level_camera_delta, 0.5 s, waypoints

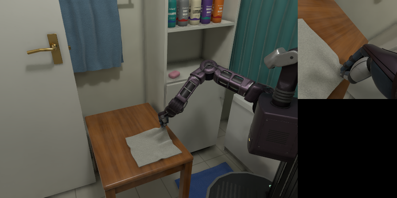R 65 727 978, 1 100 -1, -52 2 86, 0, tips 13 28 103, 17 36 103, 3 41 105, -10 38 103, -23 40 92. Camera 1299, -1 49 87, 100 2 0

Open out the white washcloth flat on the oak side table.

R530483443503504502501t501509497i500497499m500496498r500500500l500500500
